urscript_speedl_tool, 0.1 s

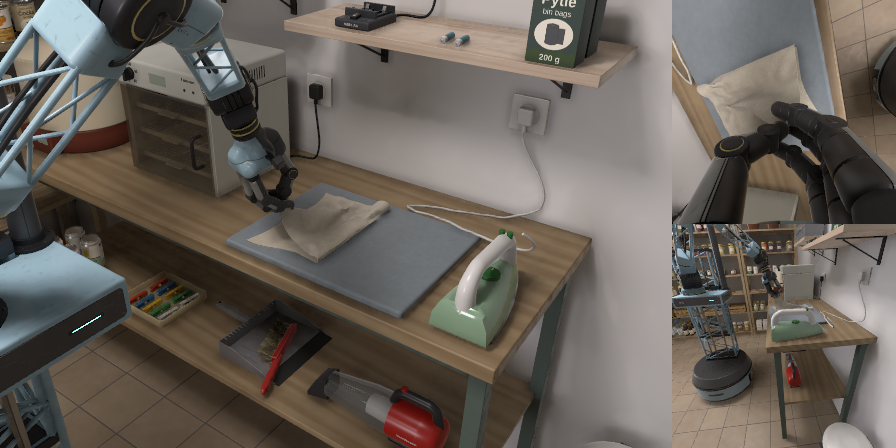R -121 643 1218, 29 94 19, -78 35 -52, 0, tips 0 -5 174, 30 -8 173, 0 15 181, -30 -8 173. Camera 1631, 0 50 87, 100 0 0

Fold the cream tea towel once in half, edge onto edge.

speedl(in_tool([-0.023, 0.032, 0.011, -0.03, 0.00, 0.08]), a=5)
rq_move(255)
set_thumb([0.000, 0.000, 0.000])
set_index([0.000, 0.000, 0.000])
set_middle([0.000, 0.000, 0.000])
set_ring([0.000, 0.000, 0.000])
